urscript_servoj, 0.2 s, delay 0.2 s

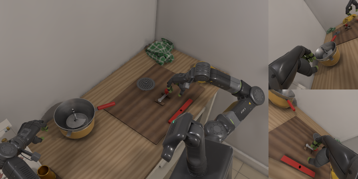R joints 114 110 -63 134 -88 87 -147, 332 -425 167, 1 0 -100, 99 -15 1, 37, tips 15 21 124, 24 73 126, 6 73 125, -10 40 66, -21 39 60. L joints 109 26 -69 37 131 -75 -62, 707 135 216, 13 -45 -89, -25 85 -47, 22, tips 15 -28 124, 21 -65 126, 4 -65 125, -12 -66 122, -28 -68 109. Torso joints 136. Base. Camera 60 468 1125, 35 -60 -72, -86 -51 0
servoj([1.9860, 1.9131, -1.0979, 2.3359, -1.5277, 1.5144, -2.5588]) # right
rq_move(158) # right
set_thumb([0.015, 0.021, 0.124]) # right
set_index([0.024, 0.073, 0.126]) # right
set_middle([0.006, 0.073, 0.125]) # right
set_ring([-0.010, 0.040, 0.066]) # right
set_little([-0.021, 0.039, 0.060]) # right
servoj([1.9043, 0.4458, -1.2099, 0.6484, 2.2902, -1.3142, -1.0863]) # left
rq_move(196) # left
set_thumb([0.015, -0.028, 0.124]) # left
set_index([0.021, -0.065, 0.126]) # left
set_middle([0.004, -0.065, 0.125]) # left
set_ring([-0.012, -0.066, 0.122]) # left
set_little([-0.028, -0.068, 0.109]) # left
set_torso([0.136])
set_base([0.000, 0.000, 0.0000])

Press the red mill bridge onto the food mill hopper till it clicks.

servoj([2.0203, 2.1763, -1.2447, 2.3556, -1.5265, 1.3944, -2.7832]) # right
set_thumb([0.015, 0.021, 0.125]) # right
set_index([0.024, 0.072, 0.125]) # right
servoj([1.9049, 0.4422, -1.2101, 0.6412, 2.2900, -1.3162, -1.0892]) # left
rq_move(197) # left
set_index([0.021, -0.066, 0.125]) # left
